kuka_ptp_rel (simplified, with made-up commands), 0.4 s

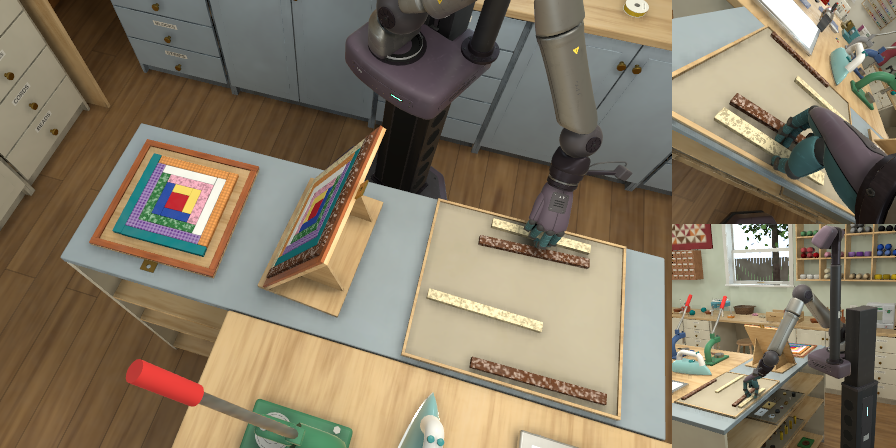R joints -89 47 2 97 -66 37 118, 148 531 906, 0 0 -100, 89 46 0, 19, tips 15 26 125, 24 60 126, 7 60 125, -10 41 66, -22 39 60. Torso joints 745. Base. Camera 819 525 1894, -33 -31 -89, -70 72 1

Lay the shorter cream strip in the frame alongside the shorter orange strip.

GRIP(2.6)
SET_thumb({thumb_x 1.0, thumb_y 9.0, thumb_z -2.0})
SET_index({index_x -0.7, index_y -2.9, index_z -1.6})
SET_middle({middle_x -0.6, middle_y -3.7, middle_z -1.4})
SET_ring({ring_x 0.0, ring_y 0.0, ring_z -4.8})
SET_little({little_x 0.9, little_y 0.5, little_z -4.4})
